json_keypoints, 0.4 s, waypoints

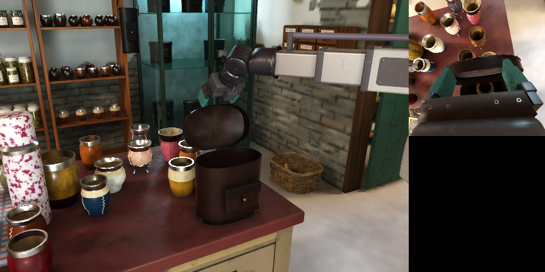R 695 181 368, 67 -18 -72, -26 -97 0, 94. Base. Camera -53 896 616, 70 -62 -34, -66 -75 0
{"arm": {"points": [614.1, 202.5, 454.0, 709.3, 236.1, 367.6, 679.8, 126.0, 367.4]}, "base": [0.0, 0.0, 0.000]}

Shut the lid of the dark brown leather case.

{"arm": {"points": [690.6, 182.8, 447.7, 771.5, 219.7, 349.0, 741.8, 109.7, 349.4]}, "base": [0.1, 0.0, 0.000]}
